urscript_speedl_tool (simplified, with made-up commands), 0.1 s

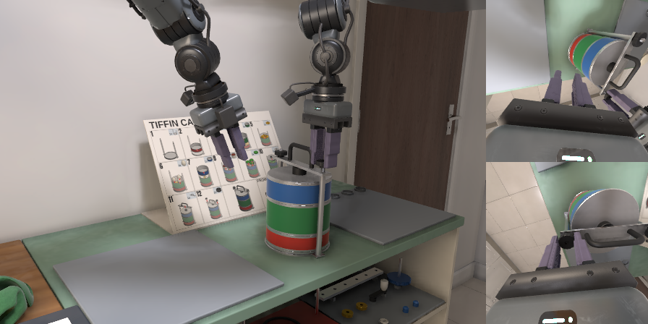R 170 197 870, -1 100 1, -54 -1 84, 29. L -15 191 856, 33 93 18, 81 -38 45, 24. Base. Camera 414, 0 23 97, 100 -1 0

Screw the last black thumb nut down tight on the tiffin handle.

right: speedl(in_tool([0.003, 0.004, 0.002, 0.03, -0.03, -1.82]), a=5)
right: rq_move(255)
left: speedl(in_tool([0.000, 0.000, 0.000, 0.00, 0.00, 0.00]), a=5)
left: rq_move(191)
set_base([0.000, 0.000, 0.00])
